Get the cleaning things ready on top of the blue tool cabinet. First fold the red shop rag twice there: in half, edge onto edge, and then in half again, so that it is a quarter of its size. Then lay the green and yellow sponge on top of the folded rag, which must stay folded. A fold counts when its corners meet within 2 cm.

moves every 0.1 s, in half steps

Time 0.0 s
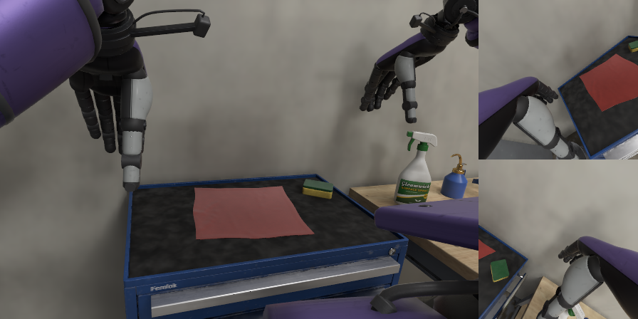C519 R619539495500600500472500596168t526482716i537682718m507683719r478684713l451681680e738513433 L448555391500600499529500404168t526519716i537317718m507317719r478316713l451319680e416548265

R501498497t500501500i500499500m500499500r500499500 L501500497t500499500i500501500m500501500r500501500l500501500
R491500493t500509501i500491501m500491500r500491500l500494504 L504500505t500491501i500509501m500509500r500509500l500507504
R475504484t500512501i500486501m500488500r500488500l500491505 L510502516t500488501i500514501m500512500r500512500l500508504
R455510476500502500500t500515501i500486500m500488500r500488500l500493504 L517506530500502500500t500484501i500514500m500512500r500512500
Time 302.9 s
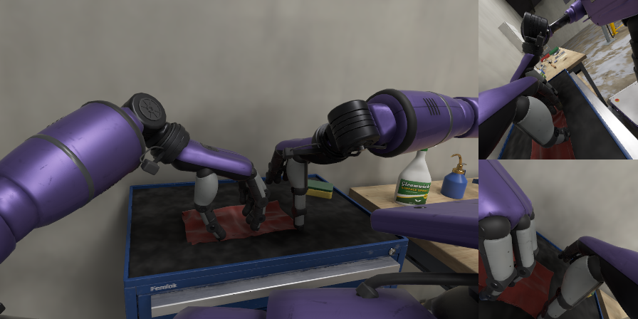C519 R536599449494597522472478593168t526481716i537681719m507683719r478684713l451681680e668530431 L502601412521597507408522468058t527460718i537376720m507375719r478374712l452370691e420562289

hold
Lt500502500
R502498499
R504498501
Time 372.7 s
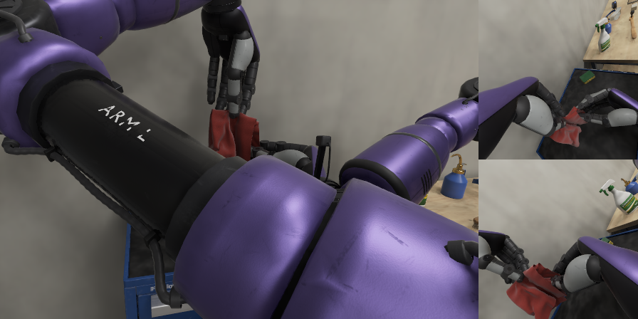C519 R512563442422500562562500578000t526571719i537593721m507588720r478588713l452591691e640523416 L498536444495598483469483407000t526429717i537405720m507411719r478412712l451408691e439507327

hold
hold
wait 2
R501488497501496491500e517498511 L492500496508502497500
R502474495502492482500e533490520 L486502497514506493500
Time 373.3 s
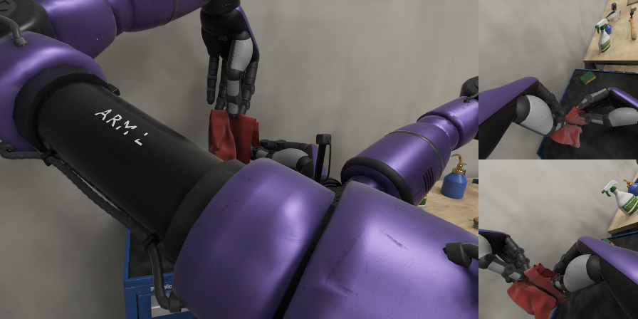C519 R512562442421503561561497579000t526571719i537593721m507588720r478588713l452591691e641522416 L497537445495599487467486406000t526429717i537405720m507411719r478412712l451408691e438508326

R502460495501488474500e548480527 L478502493516508490500
R500454494502486470500e553476528 L478500491516510490500
R501452497503486467500e557476528 L480498492516510490500
R501454496503484467500e557486528 L481502490516508490500
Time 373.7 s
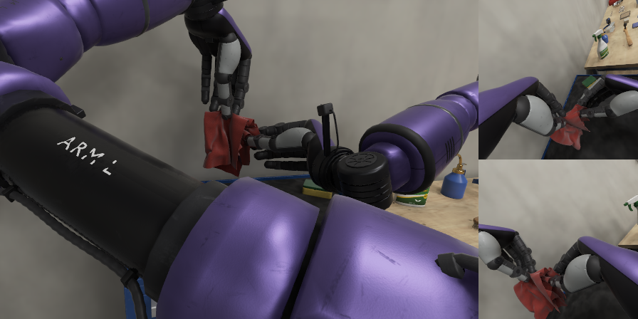C519 R512555441418520554552485584000t526571719i537593721m507588720r478588713l452591691e651515421 L494537445500600498461498408000t526429717i537405720m507411719r478412712l451408691e431514317

R501454496503484467500e557494528 L484504491516508490500
R501450496504484469500e551490522 L488500490516508490500
R501450496504484471500e548472514 L488494485514508491500
R499450496504484471500 L486486480513508489500
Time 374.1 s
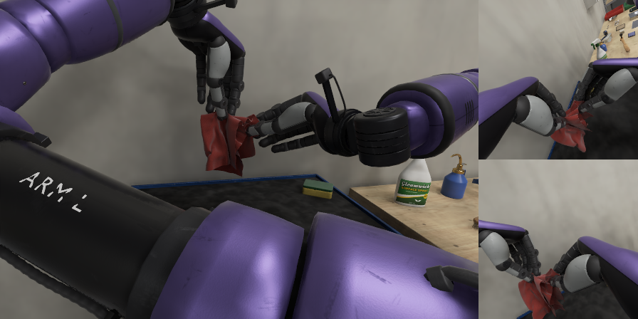C519 R512546440421542544535472589000t526571719i537593721m507588720r478588713l452591691e661508424 L490537443507599511455513412000t526429717i537405720m507411719r478412712l451408691e426521308

R498452494502484471500e540432494 L489486474513510489500
R498454494502484470500 L491486476516510490500
R498450494503484467500 L492486477516508490500
R500450494503486467500 L494486477513508489500
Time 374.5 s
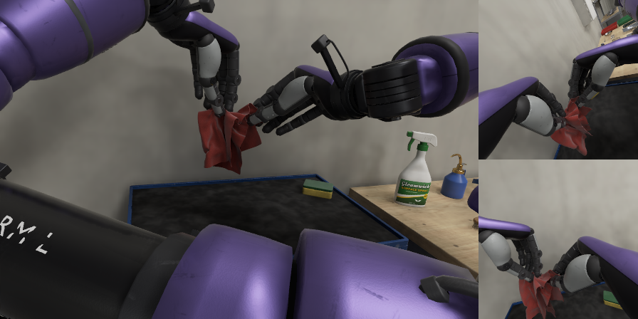C519 R512537439429561537517464592000t526571718i537594721m507588720r478588713l452591691e667492420 L489534439515596522450526418000t526429717i537405720m507411719r478412712l451408691e421527298

R498450494501486468500 L494488477513508489500
R497454492502484470500 L498488477513510489500
R498456494503486473500 L499490479514510491500
R499464496503488478500 L500492483514508491500
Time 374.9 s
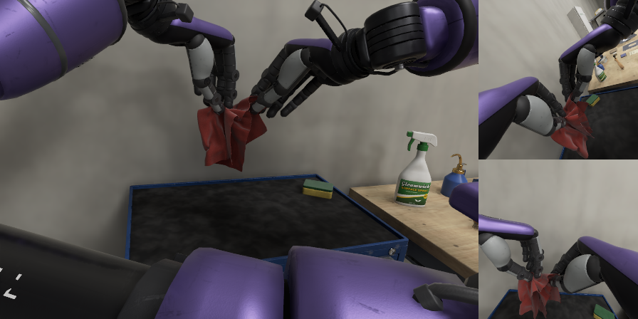C519 R512530438441574531500462592000t526572718i537594721m507588720r478588713l452591691e671480415 L489532436522593530447537424000t526429717i537405720m507411719r478412712l451408691e418533289

R496472495503492484500 L501494485514508491500
R499480496502494489500 L498496488512508491500
R501488496 L499498492506506494500
hold
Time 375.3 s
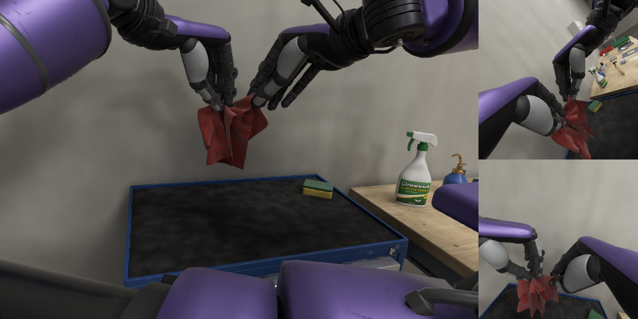C519 R511526437447580528491462592000t526572718i537594721m507588720r478588713l452591691e671476413 L489530434528588538445547431000t526429717i537405720m507411719r478412712l451408691e417537282

R502498499501500502500 L504498499499502498500
hold
hold
hold
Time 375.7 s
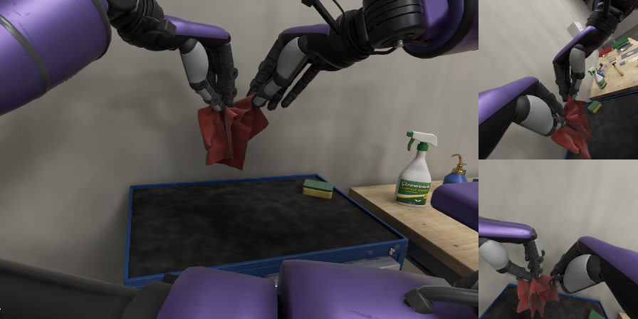C519 R511527437447580528492462592000t526572718i537594721m507588720r478588713l452591691e671476413 L489531435529588537445547431000t526429717i537405720m507411719r478412712l451408691e417537283

hold
L503498497
R501498497 L503498497
hold
